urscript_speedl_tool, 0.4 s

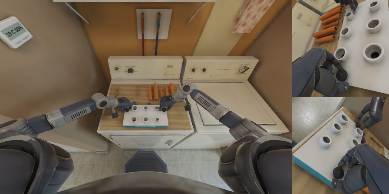R 133 632 328, 0 100 0, -100 0 -8, 18, tips 15 24 124, 16 70 125, 7 45 64, -10 43 56, -22 42 51. L -138 635 327, 0 100 0, -82 0 -57, 20, tips 15 -22 124, 15 -71 125, 6 -43 72, -9 -40 63, -21 -39 58. Base. Head 0 55. Camera 1626, 0 82 57, 100 0 0

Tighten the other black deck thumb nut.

speedl(in_tool([0.001, 0.001, -0.001, -0.01, 0.01, -1.59]), a=5) # right
rq_move(201) # right
set_thumb([0.000, 0.000, 0.000]) # right
set_index([-0.001, 0.002, 0.000]) # right
set_middle([-0.002, -0.002, 0.017]) # right
set_ring([0.003, -0.007, 0.016]) # right
set_little([0.001, -0.003, 0.015]) # right
speedl(in_tool([-0.002, -0.001, -0.001, -0.01, 0.00, -1.50]), a=5) # left
rq_move(200) # left
set_thumb([0.000, 0.000, 0.000]) # left
set_index([0.000, 0.000, 0.000]) # left
set_middle([0.000, 0.000, 0.000]) # left
set_ring([0.000, 0.000, 0.006]) # left
set_little([0.000, 0.000, 0.000]) # left
set_base([0.000, 0.000, 0.000])
set_head([0.00, 0.00])
